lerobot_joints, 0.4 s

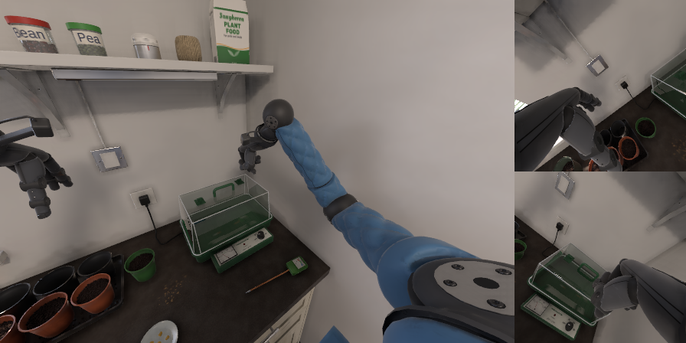R joints 58 38 -18 111 45 -114 29, 513 -309 388, 0 0 -100, 100 0 0, 0, tips 35 65 78, 21 15 94, 6 44 75, -13 41 67. L joints 76 9 -30 88 27 -116 32, 582 133 441, 0 0 -100, -100 0 0, 96, tips 17 13 122, 29 -106 123, 6 -107 125, -18 -107 121. Torso joints 532. Camera 99 -53 654, 73 -50 -47, -57 -82 0
{"right_j1.pos": 58.2, "right_j2.pos": 38.0, "right_j3.pos": -17.9, "right_j4.pos": 110.6, "right_j5.pos": 45.4, "right_j6.pos": -113.6, "right_j7.pos": 28.8, "right_grip.pos": 0, "right_thumb_x.pos": 35.3, "right_thumb_y.pos": 65.1, "right_thumb_z.pos": 78.2, "right_index_x.pos": 21.3, "right_index_y.pos": 15.4, "right_index_z.pos": 94.4, "right_middle_x.pos": 5.6, "right_middle_y.pos": 43.7, "right_middle_z.pos": 75.2, "right_ring_x.pos": -13.1, "right_ring_y.pos": 40.6, "right_ring_z.pos": 66.6, "left_j1.pos": 75.5, "left_j2.pos": 9.3, "left_j3.pos": -29.6, "left_j4.pos": 87.6, "left_j5.pos": 27.2, "left_j6.pos": -115.7, "left_j7.pos": 32.2, "left_grip.pos": 100, "left_thumb_x.pos": 16.9, "left_thumb_y.pos": 12.6, "left_thumb_z.pos": 122.0, "left_index_x.pos": 29.1, "left_index_y.pos": -106.0, "left_index_z.pos": 123.5, "left_middle_x.pos": 5.6, "left_middle_y.pos": -106.9, "left_middle_z.pos": 124.6, "left_ring_x.pos": -18.0, "left_ring_y.pos": -107.0, "left_ring_z.pos": 121.0, "t1.pos": 531.6}

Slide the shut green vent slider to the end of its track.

{"right_j1.pos": 61.3, "right_j2.pos": 40.3, "right_j3.pos": -29.5, "right_j4.pos": 108.7, "right_j5.pos": 45.5, "right_j6.pos": -105.7, "right_j7.pos": 33.8, "right_grip.pos": 0, "right_thumb_x.pos": 29.3, "right_thumb_y.pos": 43.1, "right_thumb_z.pos": 88.2, "right_index_x.pos": 23.3, "right_index_y.pos": 45.4, "right_index_z.pos": 116.4, "right_middle_x.pos": 5.6, "right_middle_y.pos": 44.0, "right_middle_z.pos": 75.4, "right_ring_x.pos": -13.5, "right_ring_y.pos": 40.6, "right_ring_z.pos": 66.5, "left_j1.pos": 75.6, "left_j2.pos": 9.3, "left_j3.pos": -29.6, "left_j4.pos": 87.6, "left_j5.pos": 27.2, "left_j6.pos": -115.7, "left_j7.pos": 32.2, "left_grip.pos": 100, "left_thumb_x.pos": 16.9, "left_thumb_y.pos": 12.6, "left_thumb_z.pos": 122.0, "left_index_x.pos": 29.1, "left_index_y.pos": -106.0, "left_index_z.pos": 123.5, "left_middle_x.pos": 5.6, "left_middle_y.pos": -106.9, "left_middle_z.pos": 124.6, "left_ring_x.pos": -18.0, "left_ring_y.pos": -107.0, "left_ring_z.pos": 121.0, "t1.pos": 531.2}
